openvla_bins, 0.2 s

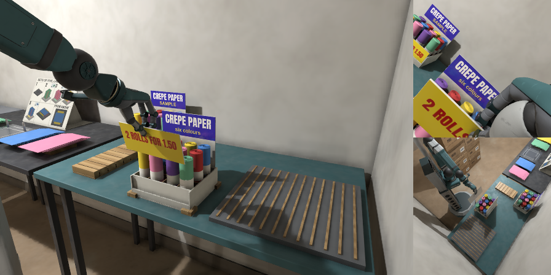R -160 -20 676, 18 82 54, 49 -56 67, 0, tips 15 40 124, 20 53 125, 4 53 125. Base. Camera 432, 0 -95 -32

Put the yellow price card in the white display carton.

128 128 128 128 128 128 0 128 128 128 128 128 128 128 128 128 114 128 127
